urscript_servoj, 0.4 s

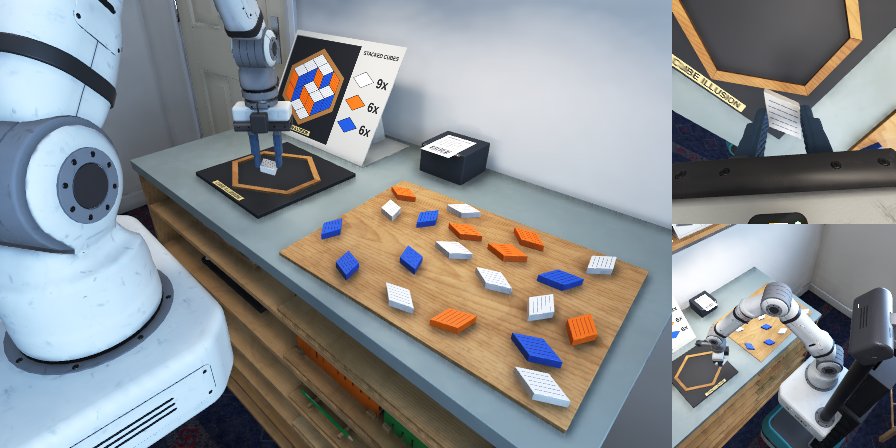R joints -34 36 110 -1 34 -10, 475 281 94, 0 -1 -100, 71 -70 1, 33. Torso joints 530. Base. Camera 36 -431 466, 55 63 -54, 74 -67 -2
servoj([-0.5981, 0.6234, 1.9261, -0.0131, 0.5962, -0.1795])
rq_move(178)
set_torso([0.530])
set_base([0.000, 0.000, 0.0000])

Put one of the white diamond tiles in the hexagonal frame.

servoj([-0.7089, 0.6872, 1.8112, -0.0059, 0.6440, -0.2853])
rq_move(184)
set_base([0.000, 0.000, 0.0002])
